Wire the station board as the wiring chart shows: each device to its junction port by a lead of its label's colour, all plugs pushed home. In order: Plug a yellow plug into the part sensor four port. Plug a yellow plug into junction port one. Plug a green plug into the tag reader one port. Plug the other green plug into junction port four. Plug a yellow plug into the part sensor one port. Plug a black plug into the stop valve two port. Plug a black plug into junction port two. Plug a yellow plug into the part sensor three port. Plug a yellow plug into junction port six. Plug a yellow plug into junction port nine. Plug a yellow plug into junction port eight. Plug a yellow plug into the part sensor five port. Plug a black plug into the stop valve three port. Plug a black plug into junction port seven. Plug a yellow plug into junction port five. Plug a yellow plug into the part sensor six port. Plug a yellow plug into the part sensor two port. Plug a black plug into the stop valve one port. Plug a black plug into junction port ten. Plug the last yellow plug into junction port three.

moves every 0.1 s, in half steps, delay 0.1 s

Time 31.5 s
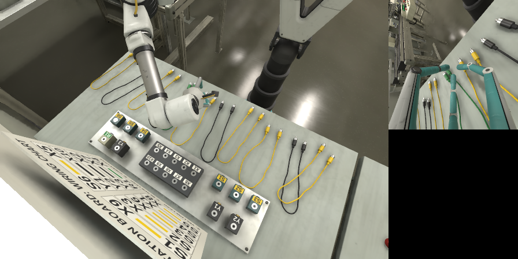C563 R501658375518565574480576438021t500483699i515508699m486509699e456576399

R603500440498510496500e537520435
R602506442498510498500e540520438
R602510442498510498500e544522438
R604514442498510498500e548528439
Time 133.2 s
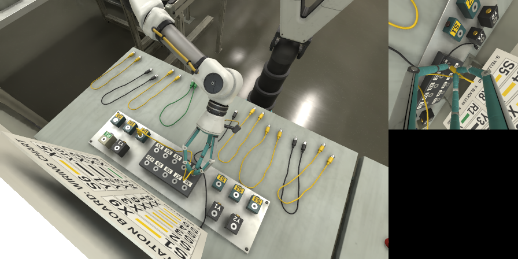C563 R494653293470573438461432438022t500478699i508512699m492513699e456570396

R500514504
R500516504
R499516506
hold
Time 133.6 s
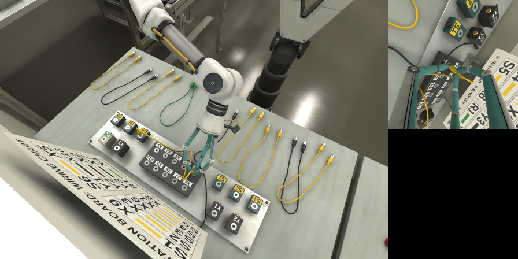C563 R494653293470573438461431438022t500478699i508512699m492514699e456570396

R502518504
hold
hold
R502518504
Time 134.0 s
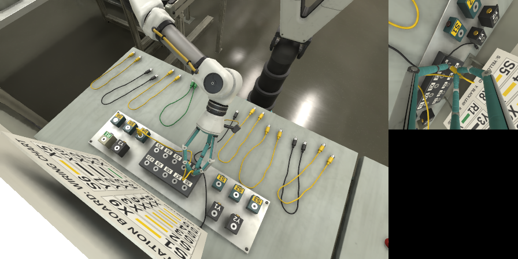C563 R494653293470573438461431438023t500478699i508513699m491515699e456570396

hold
hold
hold
hold
